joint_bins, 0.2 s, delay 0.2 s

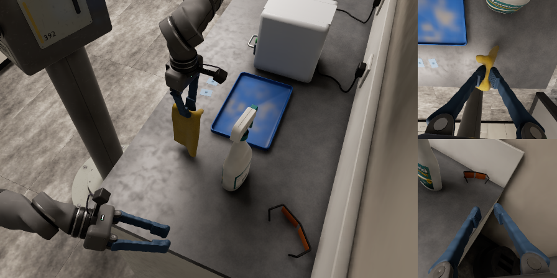R joints 58 53 -64 90 -102 26 -50, 727 -214 124, 72 58 -38, 69 -57 44, 30. L joints 99 24 -91 92 -119 113 42, 536 66 180, 0 0 -100, 18 -98 0, 8. Camera 974 -336 859, -39 44 -81, 74 67 1

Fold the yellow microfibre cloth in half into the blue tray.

128 128 128 128 128 128 128 61 133 138 122 116 129 131 111 9
